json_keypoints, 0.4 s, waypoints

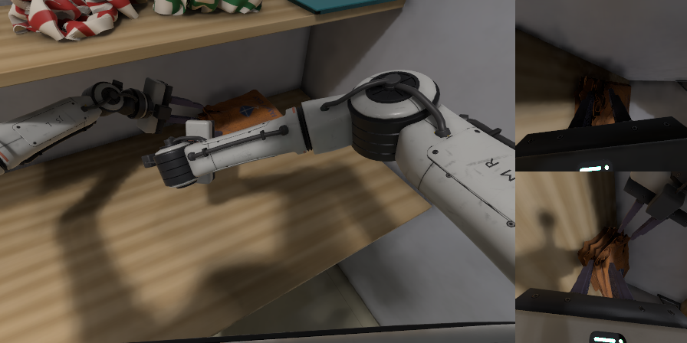R 587 83 876, 80 -11 -59, 58 -7 81, 36. L 722 158 875, 59 -55 -59, 43 -40 81, 36. Base. Head -3 52. Camera 145 -4 1297, 62 -3 -78, -5 -100 0
{"right": {"points": [490.3, 95.9, 945.9, 570.4, 85.4, 852.9, 602.9, 81.3, 898.2]}, "left": {"points": [651.1, 224.4, 945.7, 733.9, 147.1, 897.4, 709.7, 169.3, 852.4]}, "base": [0.0, 0.0, 0.000], "head": [-0.052, 0.901]}

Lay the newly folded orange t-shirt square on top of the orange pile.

{"right": {"points": [469.1, 90.6, 947.2, 549.7, 83.4, 854.2, 582.3, 80.6, 899.5]}, "left": {"points": [639.5, 238.1, 949.5, 722.4, 160.6, 901.5, 698.4, 182.9, 856.4]}, "base": [-0.2, 0.0, 0.000]}
